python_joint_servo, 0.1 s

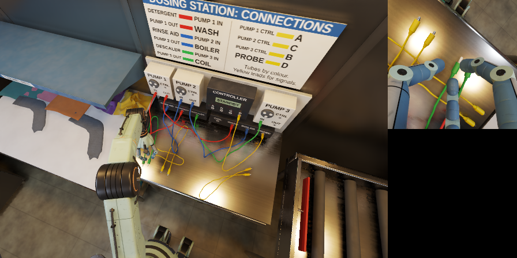R joints -28 35 79 -3 83 -72, 413 225 1006, -35 -19 -92, -23 97 -11, 25, tips 0 -21 147, 17 10 146, -18 11 147. Torso joints 280. Base. Camera 199 -141 1909, 44 20 -88, 38 -93 -2
arm.servo_j([-0.494, 0.607, 1.384, -0.061, 1.447, -1.258])
arm.gripper.move(0.025)
arm.move_thumb(0.000, -0.021, 0.147)
arm.move_index(0.017, 0.010, 0.146)
arm.move_middle(-0.018, 0.011, 0.147)
torso.move(0.280)
base.move(0.000, 0.000, 0.000)

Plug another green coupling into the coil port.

arm.servo_j([-0.482, 0.687, 1.301, -0.009, 1.528, -1.404])
arm.move_thumb(0.000, -0.021, 0.146)
arm.move_index(0.018, 0.010, 0.146)
arm.move_middle(-0.018, 0.011, 0.146)
